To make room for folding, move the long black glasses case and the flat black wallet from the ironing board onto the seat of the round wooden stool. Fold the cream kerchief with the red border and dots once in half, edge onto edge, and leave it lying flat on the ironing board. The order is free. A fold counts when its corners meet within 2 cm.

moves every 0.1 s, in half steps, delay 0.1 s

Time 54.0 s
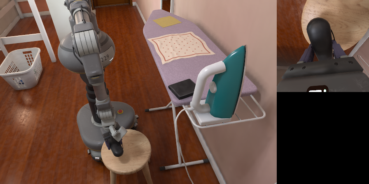C540 R453730410507599486589500546059e442589431

hold
hold
hold
R500522500
R500544502
R500564502
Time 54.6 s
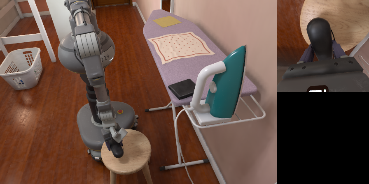C540 R453733410507599486589500545059e442593433

R500564500
R498556502
R498544502
R500528500
hold
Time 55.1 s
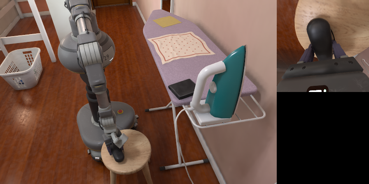C540 R453745410507599486589500545059e442605436

R500504500
hold
hold
R500498500500500500535
hold
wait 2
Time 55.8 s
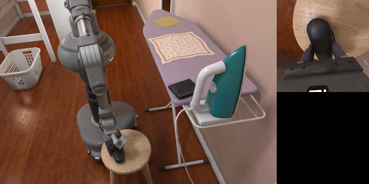C540 R453746410507599486589500545067e442605436

hold
hold
R500488500
R500464500
R500430500500498500500
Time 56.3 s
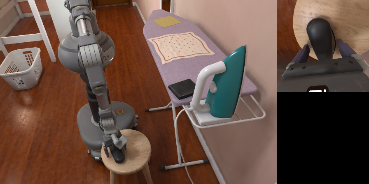C540 R453745410507599486589500545094e442605436

R500396500500492500500
R502372500500482502500
R504356500498474504500
R506350502498466506500
R510348503498464506500
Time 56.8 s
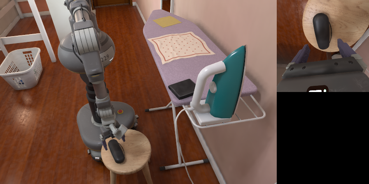C540 R454724410507599485585502553094e443585431

R512348503497460508500
R518350503497460508500
R524350504495456508500
R530352504495456508500
R536352504495454508500
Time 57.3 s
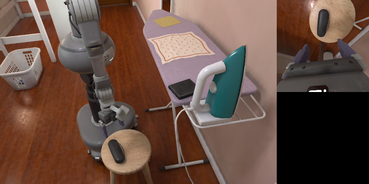C540 R457692410507598484565508575094e448551434

R544354505495452508500
R552358506495450510500
R560362506495450510500
R568368507495450510500
R576374507495450508500
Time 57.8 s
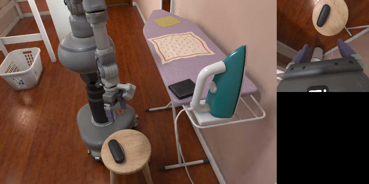C540 R467664411507598483537514592094e452526446

R586380508495450508500
R596388511495452508500
R607396511495454508500
R617404512495454508500
R623416512495456508500
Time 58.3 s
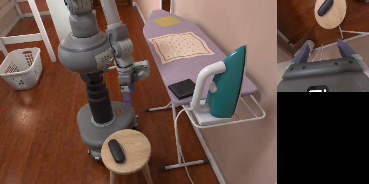C540 R486643413508598482505518598094e454513458

R631426513495456508500
R637440515496458506500
R643450516496458506500
R643464516496460506500
R643474516496462506500
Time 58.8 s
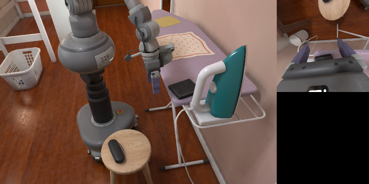C540 R512631415508598481476520595094e462513464

R629484515496466506500
R605490511498474504500
R574494509498482502500
R542496505
hold
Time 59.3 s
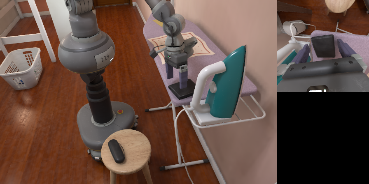C540 R531629417508598481460520589094e469519464

R508498501
hold
hold
hold
hold
R515510509
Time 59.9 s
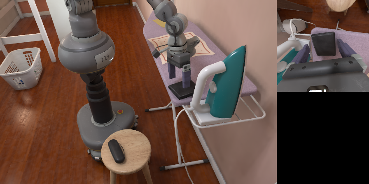C540 R533629417509598481459521589094e470520464

R531522516
R539536521
R535542516
R526536504
R519530493502500500500
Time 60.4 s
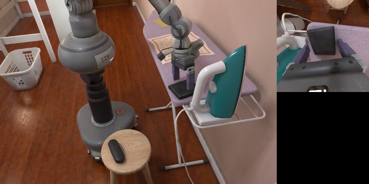C540 R539634420508598481459521589094e476526465

R513520487504498502500
R509516489510498505500
R505514490518500507500
R505514492525500512500
R503514492527500512500
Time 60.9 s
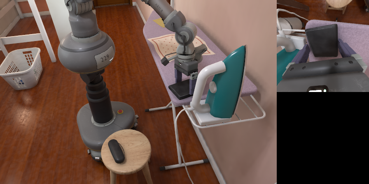C540 R541638418506599487458514590094e477531462

R502512494523500512500
R500508496516500507500
hold
R500502500
R500500500500500500460
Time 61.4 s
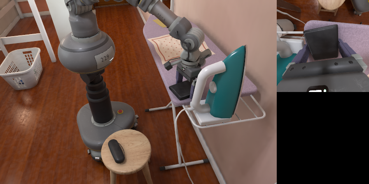C540 R541640417500600500458500591094e477542456

R500500500500500500460
R500500500500500500460
hold
R500500500500500498460
R500500502500500498490
R500496502500500500490
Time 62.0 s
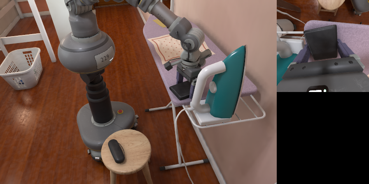C540 R541640417500600500458500591087e477542456

R500484502500500500490
R498468500
R494444500
R488428501
R482424503
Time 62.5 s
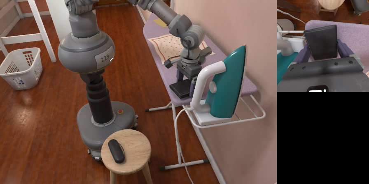C540 R541636417500600500458500591087e477539457

R480430503
R484452501
hold
hold
hold
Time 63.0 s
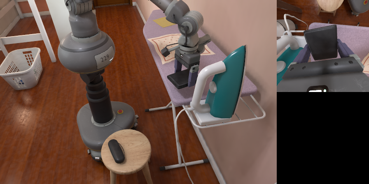C540 R538624417500600500458500591087e473531458

hold
R474498502500506500500
R448500504500514500500
R407506508500526500500
R379516510500534500500
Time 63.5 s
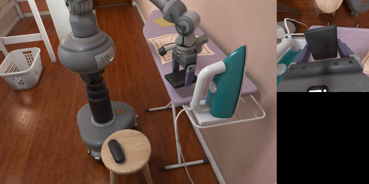C540 R532625418500600500463500593087e469526458

R363530513500540500500
R357544512500544500500
R361562513500546500500
R369578511502548502500
R381594512502548502500
